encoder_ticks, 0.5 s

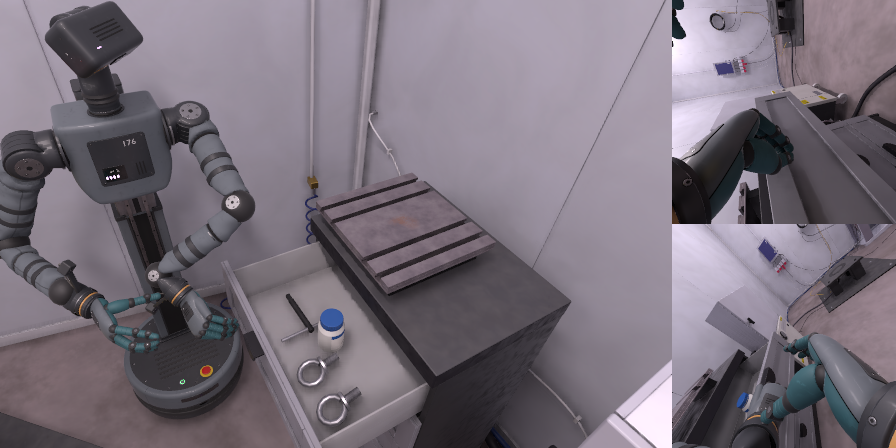R joints -10 29 -17 114 65 -17 46, 427 -47 231, 27 95 -14, 96 -28 -6, 96, tips 15 -12 123, 21 102 125, 4 107 125, -13 107 121, -28 104 102. L joints 66 9 -118 90 14 -103 65, 453 105 115, 25 78 -57, -95 30 0, 0, tips 15 -39 125, 21 -51 125, 4 -51 125, -12 -52 122, -28 -53 109. Torso joints 731. Camera 1119 -20 1017, -64 41 -65, 50 86 4
1934,2375,1853,3351,2783,1854,2575,96,15,-12,123,21,102,125,4,107,125,-13,107,121,-28,104,102,2804,2153,704,3074,2206,881,2789,0,15,-39,125,21,-51,125,4,-51,125,-12,-52,122,-28,-53,109,731

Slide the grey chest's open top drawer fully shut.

1934,2374,1853,3351,2783,1854,2575,96,15,-12,122,21,106,124,4,107,125,-13,107,121,-28,104,102,2807,2170,700,3087,2201,885,2791,0,21,-78,103,19,-29,115,5,-40,119,-12,-51,122,-28,-53,109,731
